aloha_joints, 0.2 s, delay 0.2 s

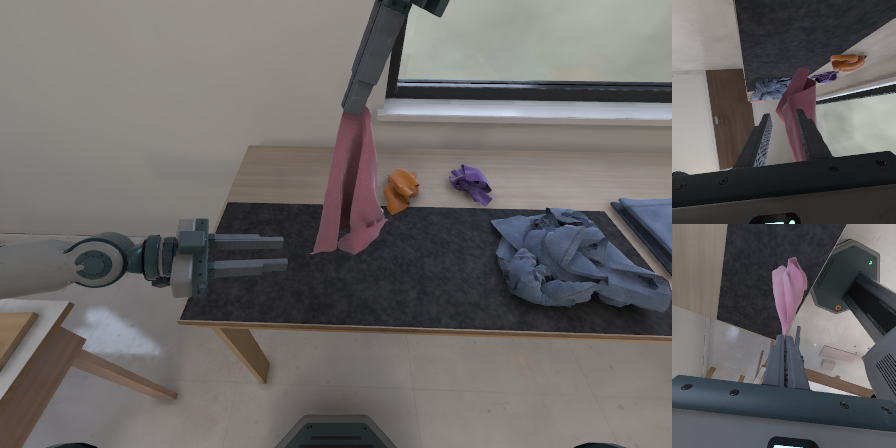R joints 147 22 -126 101 -24 64 127, 498 -22 465, -8 33 -94, -97 -23 0, 2. L joints 74 73 -100 139 105 -7 -39, 430 108 215, 25 -92 -31, 96 27 0, 40. Torso joints 717. Base. Head 0 49. Camera 132 2 639, 66 0 -75, 0 -100 0
[1.284, 1.267, -1.742, 2.434, 1.828, -0.127, -0.680, 0.31, 2.561, 0.380, -2.203, 1.771, -0.420, 1.117, 2.221, 0.01, 0.717, 0.000, 0.000, 0.000, 0.000, 0.851]

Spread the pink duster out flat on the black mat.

[1.210, 1.180, -1.672, 2.419, 1.279, -0.141, -0.136, 0.31, 2.560, 0.380, -2.204, 1.777, -0.422, 1.110, 2.223, 0.00, 0.719, 0.000, 0.000, 0.000, -0.001, 0.851]
